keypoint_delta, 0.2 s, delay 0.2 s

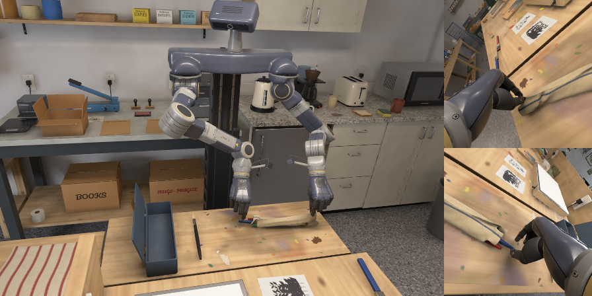R 115 733 949, 0 100 0, -3 0 -100, 10, tips 15 29 125, 15 64 125, 7 44 74, -10 40 66, -22 39 60. L 372 706 939, 0 100 0, -11 0 99, 0, tips 14 -39 125, 17 -52 126, 6 -45 63, -10 -43 56, -22 -42 51. Base. Camera 777, 2 44 90, 100 -5 0

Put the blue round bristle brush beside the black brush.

R505529500502501495502500504t500500500i500500500m500500500r500500500l501500499 L500500500t503485495i502514495m500500501r500500500l501501501 B500500500
